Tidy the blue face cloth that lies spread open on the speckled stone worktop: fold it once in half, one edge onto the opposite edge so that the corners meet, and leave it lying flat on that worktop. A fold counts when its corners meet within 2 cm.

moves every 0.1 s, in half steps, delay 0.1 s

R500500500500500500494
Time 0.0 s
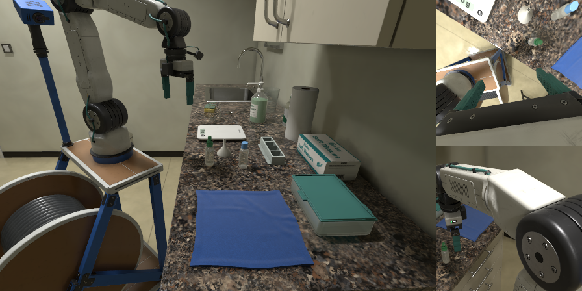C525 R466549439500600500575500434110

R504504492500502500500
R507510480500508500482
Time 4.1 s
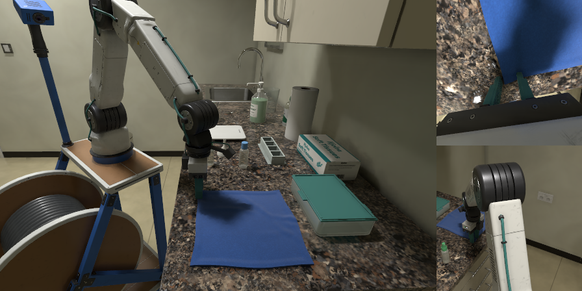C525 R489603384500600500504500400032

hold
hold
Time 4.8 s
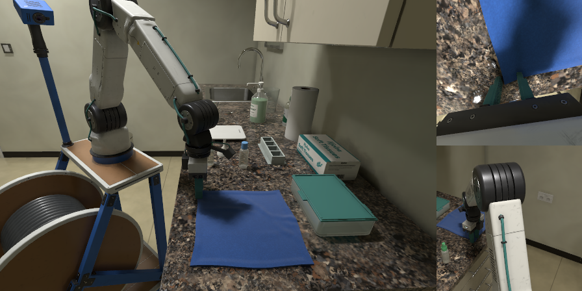C525 R489603384500600500504500400032

R500502494
R499502492500500500497
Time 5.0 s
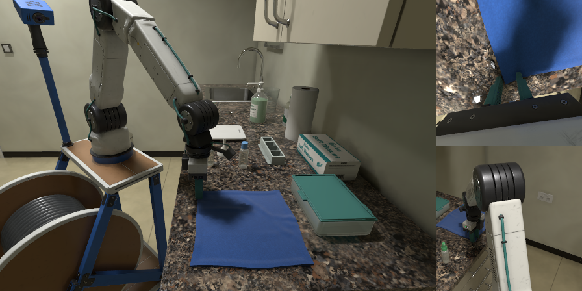C525 R489603383500600500504500400029

R499502492
R499502492500500500497
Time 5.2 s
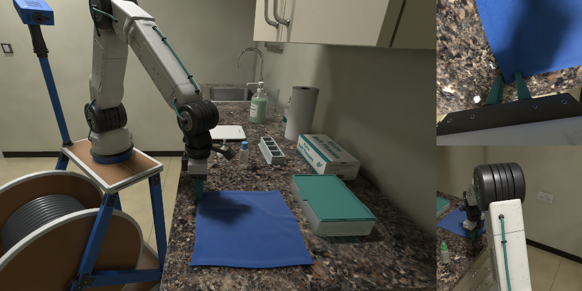C525 R489603383500600500504500400026

hold
R501502497500500500497
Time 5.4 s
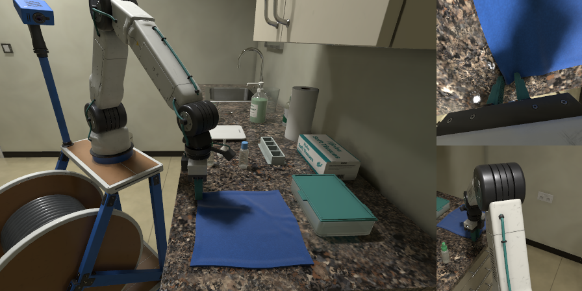C525 R489603382500600500504500400023

hold
R500502500500500500497
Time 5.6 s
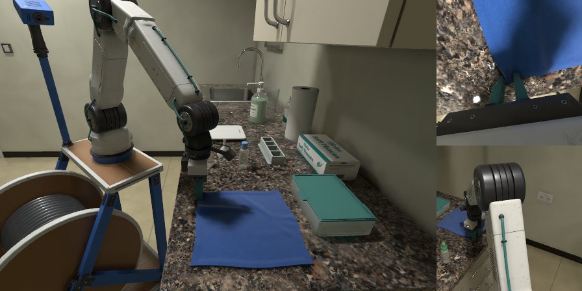C525 R489603382500600500504500400020

hold
R500502500500500500497
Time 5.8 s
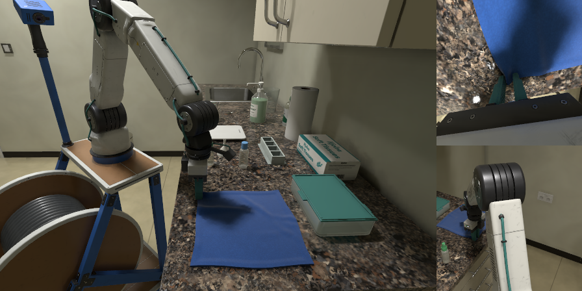C525 R489603382500600499504499400017

hold
R500502500503500501497
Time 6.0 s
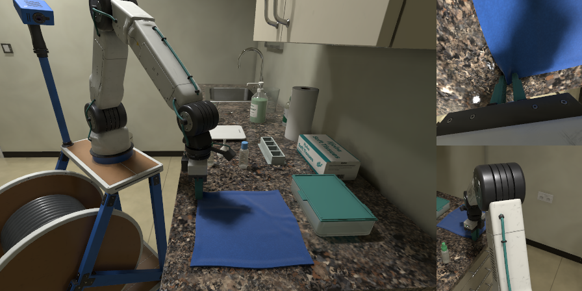C525 R489603382500600499504499400014

hold
R498502501500500500497
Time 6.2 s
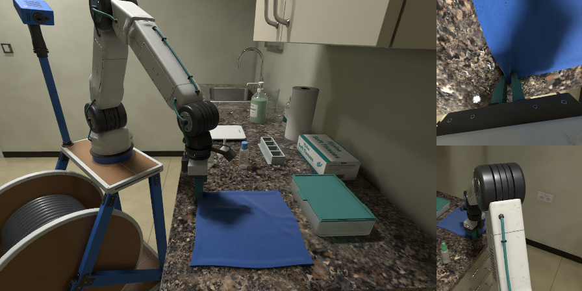C525 R489603382500600500504500400011

hold
R500502500500500500497
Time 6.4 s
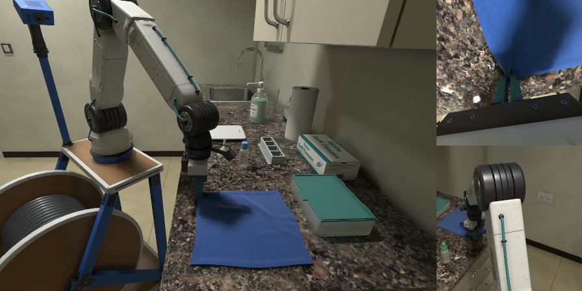C525 R489603382500600500504500400007

hold
hold
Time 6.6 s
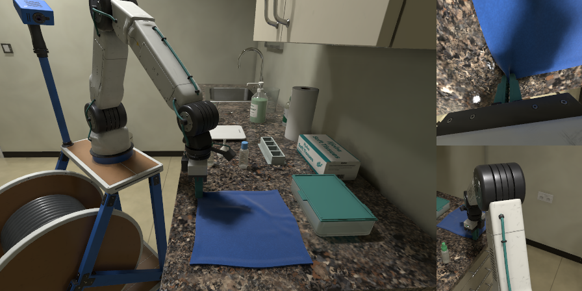C525 R489603382500600500504500400004

hold
R507492495502500499500
R515480488504500500507
R526462478506500500500
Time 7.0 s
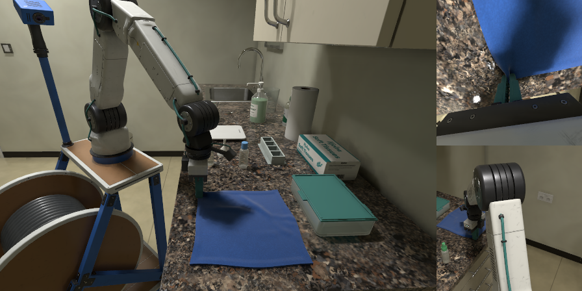C525 R490602381500600501504501400004

R539448466506500500500
R548446456509500501500
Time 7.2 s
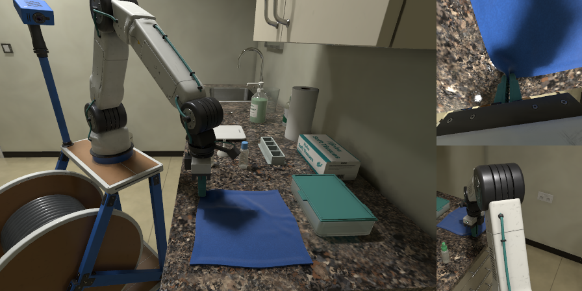C525 R493597378500600503504503400005

R556454449509500501500
R556466438508500499500
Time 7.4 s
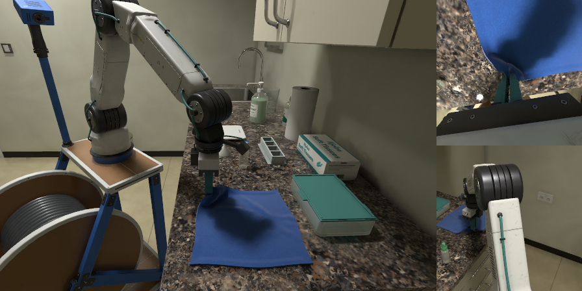C525 R499591373500600507504507400005

R555480435508500499500
R543492439508500499500
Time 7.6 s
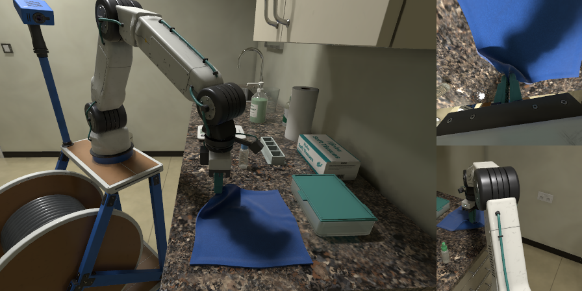C525 R505588366500599510504510401005

R533500451506500500500
R520500469
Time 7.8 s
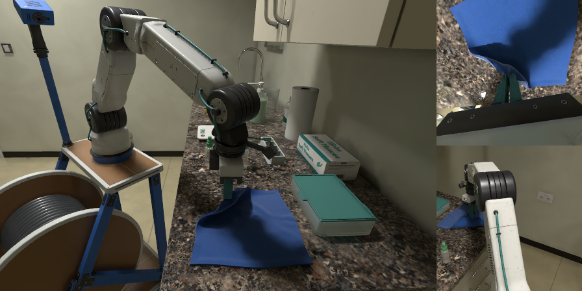C525 R509587360500599513504513401005

R510500486
R502500495
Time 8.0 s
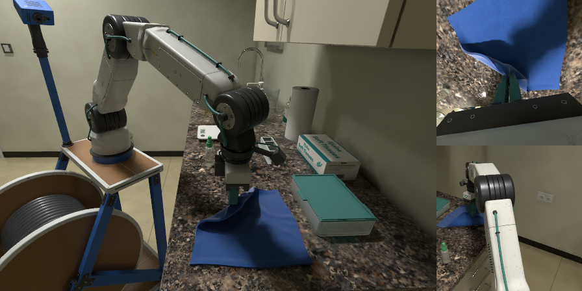C525 R511587357500599514504514401005

hold
hold
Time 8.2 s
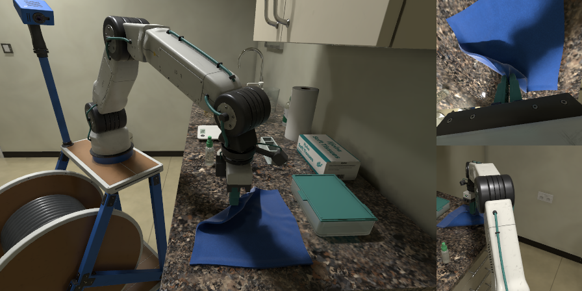C525 R512587357500599514504514401005

hold
hold
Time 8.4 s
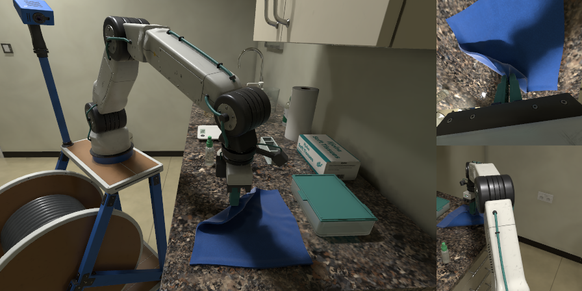C525 R512587357500599514504514401005

hold
R496494489503500501500
R492490478506502500500
R484488463511502500500
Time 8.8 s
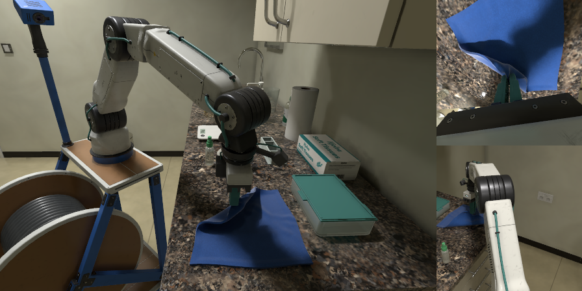C525 R511586355499599515504515401005

R478488453513500501500
R468492444515500501500
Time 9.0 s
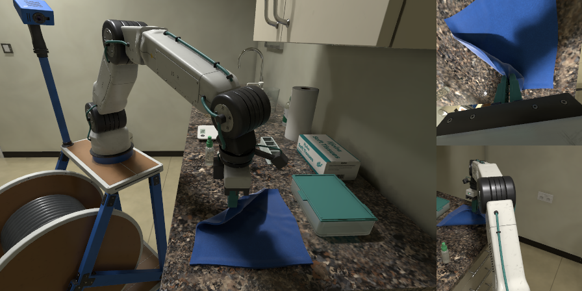C525 R509585351499598519503519402005

R458496439515500501500
R450504442515500501500
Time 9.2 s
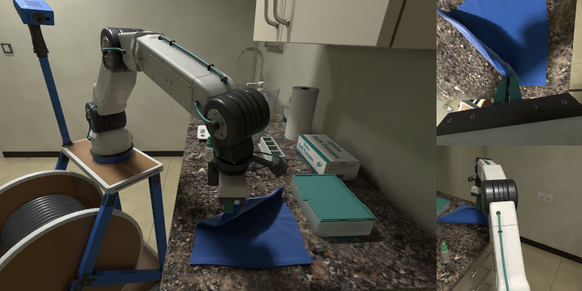C525 R507584346499597524503524403005

R448516447515502501500
R446528454515502501500
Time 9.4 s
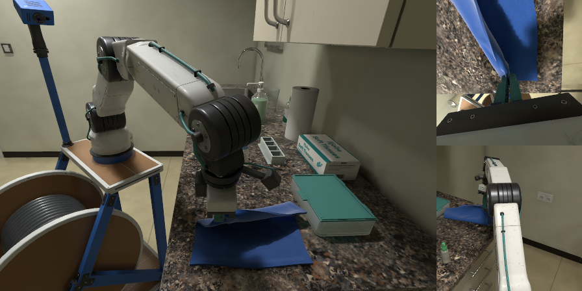C525 R501585339499596529503529404005

R450540463515500501500
R463546475515500499500
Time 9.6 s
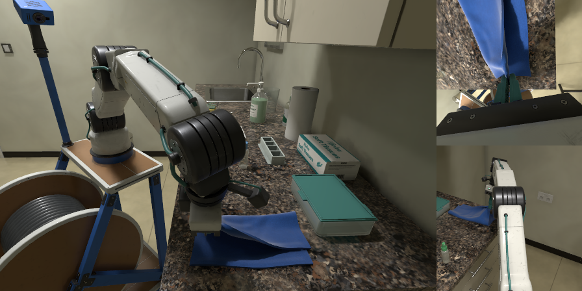C525 R494589333499593536502536407005

R478544487513500501500
R490536497513500501500
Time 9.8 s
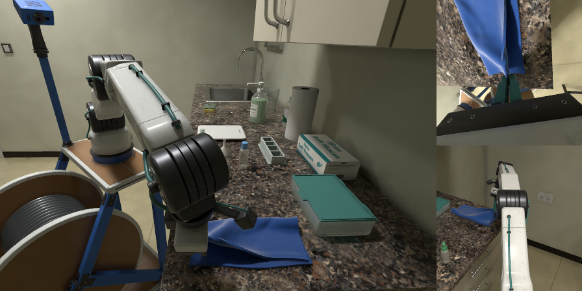C525 R490594331499591541502541409005

R499526503511500500500
R499516503506500500500
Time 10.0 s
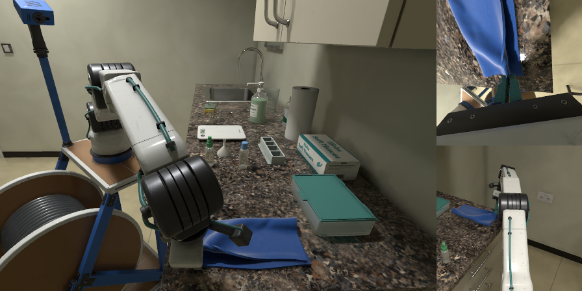C525 R490597331499590545502545410005

R501508502502500499527
hold
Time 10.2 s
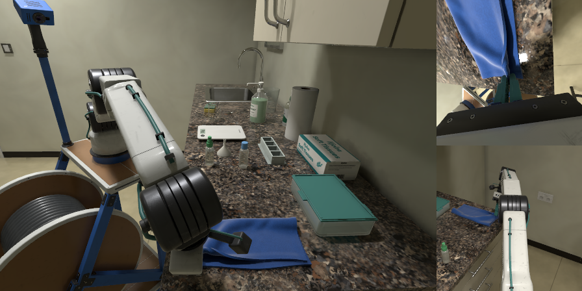C525 R490599331499588547502547412005

hold
hold
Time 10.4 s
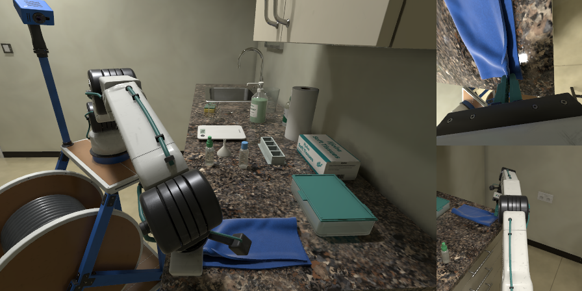C525 R490599331499588547502547412005

hold
hold
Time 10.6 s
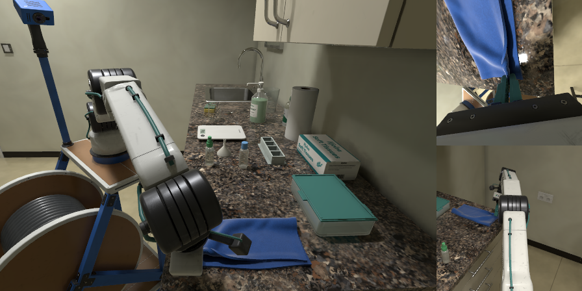C525 R490599331499588547502547412030

hold
R499500498
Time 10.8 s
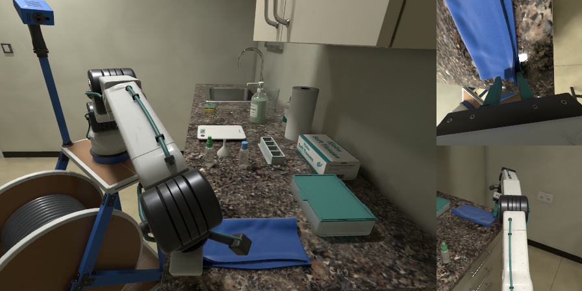C525 R490599331499588547502547412032

R500498496
R499494492
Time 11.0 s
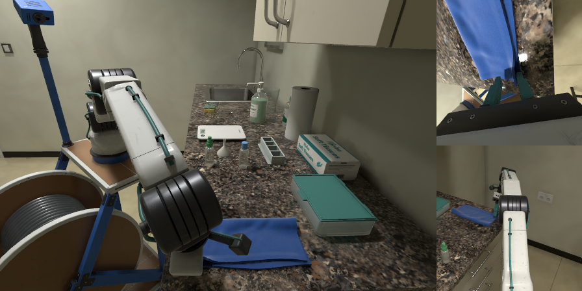C525 R490599331499588547502547412032

R500492489
R499494492
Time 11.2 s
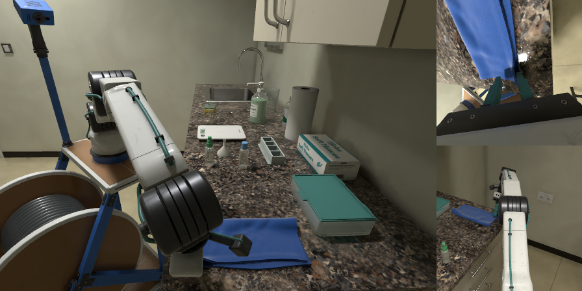C525 R490598330499588547502547412032

hold
hold
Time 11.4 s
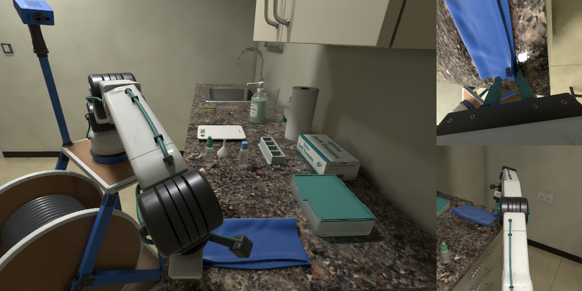C525 R490598329499588547502547412032

R500500500
R500498500500500500511
R501486497496500501500
